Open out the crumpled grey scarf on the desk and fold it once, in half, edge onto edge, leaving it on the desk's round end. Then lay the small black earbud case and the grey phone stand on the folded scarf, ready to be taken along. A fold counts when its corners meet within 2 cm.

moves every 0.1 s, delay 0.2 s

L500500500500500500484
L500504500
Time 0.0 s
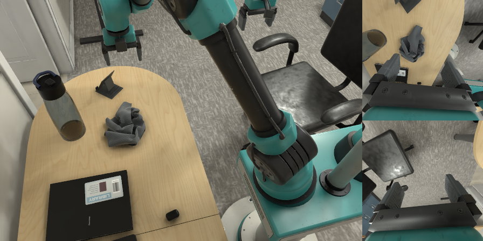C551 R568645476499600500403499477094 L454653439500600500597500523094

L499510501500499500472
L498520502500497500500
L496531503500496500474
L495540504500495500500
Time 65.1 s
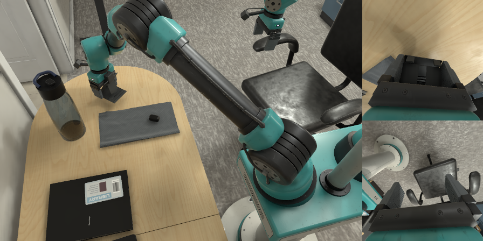C551 R580663477492600498477500597094 L427703451500600500552500585077

L519503458
L518507459
L516511465
L512516474
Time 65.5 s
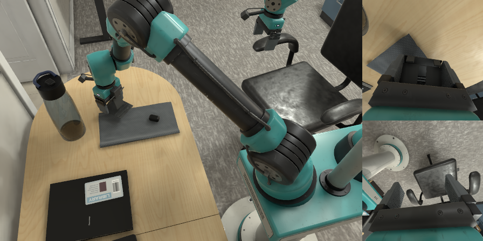C551 R580663477492600498477500597094 L435704432500600500552500585077

L507518484
L504517492
L502511497
L500507499
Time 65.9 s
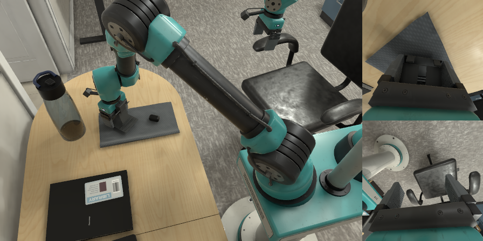C551 R580663477492600498477500597094 L440711422500600500552500585077

hold
hold
hold
L500500500500500500517
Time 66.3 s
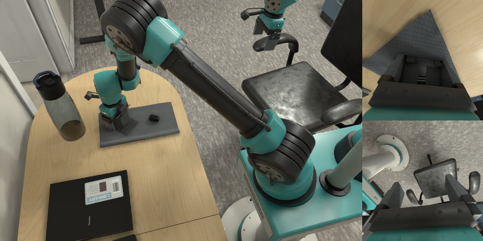C551 R580663477492600498477500597094 L440714421500600500552500585077

hold
hold
hold
hold
hold
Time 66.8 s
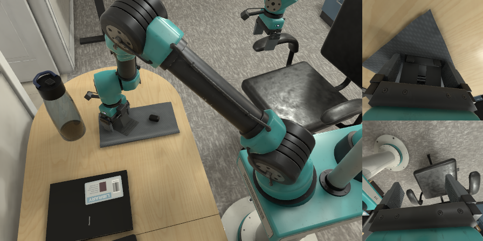C551 R580663477492600498477500597094 L440714421500600500552500585094

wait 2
L500494500
L500487500
L500476500
L500466500
L501457500
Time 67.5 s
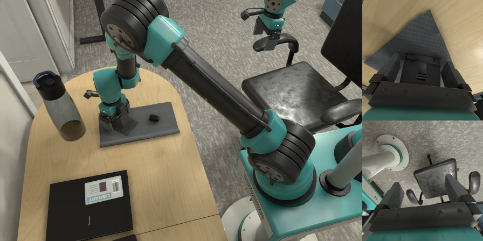C551 R580663477492600498477500597094 L440711421500600500552500585094

L500453500
L500456500
L500462501
L500473500
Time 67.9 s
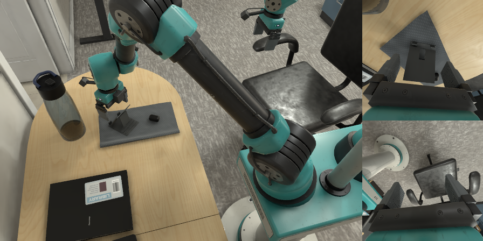C551 R580663477492600498477500597094 L440694421500600500552500585094

L500484500
L500492500
hold
L500500500
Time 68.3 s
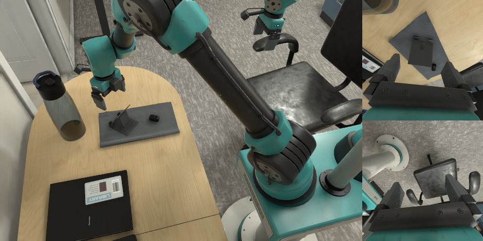C551 R580663477492600498477500597094 L440681421500600500552500585094

hold
hold
hold
hold
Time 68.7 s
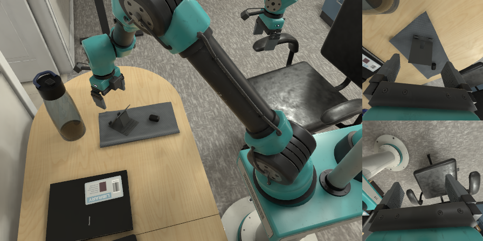C551 R580663477492600498477500597094 L440680421500600500552500585094

hold
hold
hold
hold
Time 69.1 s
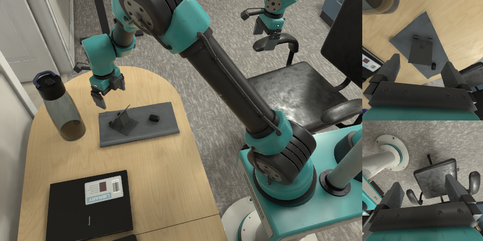C551 R580663477492600498477500597094 L440680421500600500552500585094

done
